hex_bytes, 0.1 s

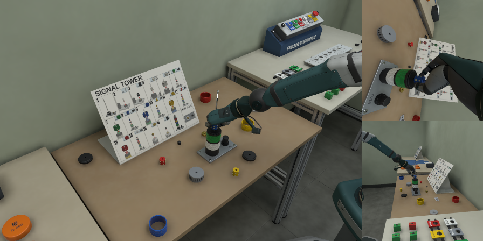R 130 679 862, -6 82 57, -100 0 -10, 9, tips 16 29 123, 15 62 125, 7 45 63. Base. Camera 827, 0 61 80, 100 -1 0

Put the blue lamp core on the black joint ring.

802803814800800800FFF800800800800800800800800800800800800
